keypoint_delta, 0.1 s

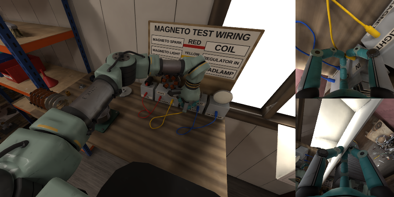R 621 184 51, 0 100 0, -40 0 -92, 0, tips 0 -11 146, 4 2 146, -5 2 145. L 191 463 441, 2 100 5, -60 -3 80, 6, tips 0 13 134, 9 -5 130, -7 -9 132. Base. Head 23 42. Camera 507, 0 67 75, 100 0 0

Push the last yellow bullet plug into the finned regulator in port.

R500499500514501532487501470t500525483i469482470m531483471 L501498505509500500501500511t500487491i490506493m511511489 E500500
